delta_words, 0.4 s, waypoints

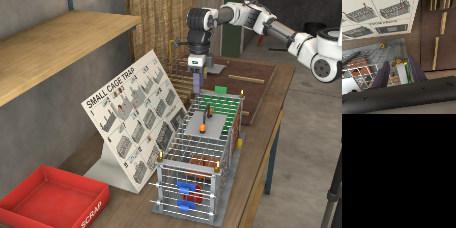R 80 551 1111, 0 100 0, 29 0 96, 43. Base. Camera 732, -1 51 86, 100 2 0

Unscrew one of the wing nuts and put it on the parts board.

R up 2 near 1 cw 19 close 1 B500500500
